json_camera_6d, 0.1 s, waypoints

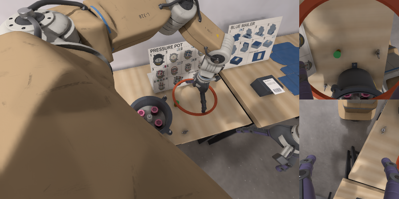R 368 164 434, 0 50 87, -57 -71 41, 126, tips 0 -74 146, 0 74 147. L 235 -20 687, 1 50 87, 26 84 -48, 126, tips 0 99 128, 0 -94 137. Base. Head 55 60. Camera 777, 0 -50 -87
{"right": {"position": [0.368, 0.164, 0.434], "rotation": [-0.819, 0.498, -0.286, -0.574, -0.708, 0.411], "gripper": 0.126, "thumb": [0.000, -0.074, 0.146], "index": [0.000, 0.074, 0.147]}, "left": {"position": [0.235, -0.020, 0.687], "rotation": [0.966, -0.228, 0.123, 0.259, 0.838, -0.481], "gripper": 0.126, "thumb": [0.000, 0.099, 0.128], "index": [0.000, -0.094, 0.137]}, "base": [0.000, 0.000, 0.000], "head": [0.959, 1.046]}

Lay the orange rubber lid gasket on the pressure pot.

{"right": {"position": [0.368, 0.164, 0.434], "rotation": [-0.819, 0.499, -0.285, -0.574, -0.708, 0.411], "gripper": 0.126, "thumb": [0.000, -0.074, 0.146], "index": [0.000, 0.074, 0.147]}, "left": {"position": [0.235, -0.020, 0.687], "rotation": [0.966, -0.228, 0.123, 0.259, 0.838, -0.481], "gripper": 0.126, "thumb": [0.000, 0.117, 0.109], "index": [0.000, -0.113, 0.113]}, "base": [0.000, 0.000, 0.000], "head": [0.954, 1.046]}
